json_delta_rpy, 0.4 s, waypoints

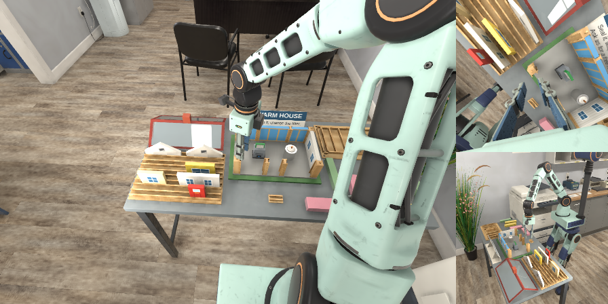R 464 126 163, 0 0 -100, 94 -35 1, 32. Base. Camera -4 141 729, 63 5 -78, 7 -100 0

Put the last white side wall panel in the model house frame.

{"arm": {"position": {"x": -47.4, "y": 131.8, "z": -6.8}, "rotation": {"roll": 0.2, "pitch": 0.5, "yaw": 21.2}, "grip": 0.21}, "base": {"forward": -0.1, "left": 0.1, "turn_left": 0.0}}
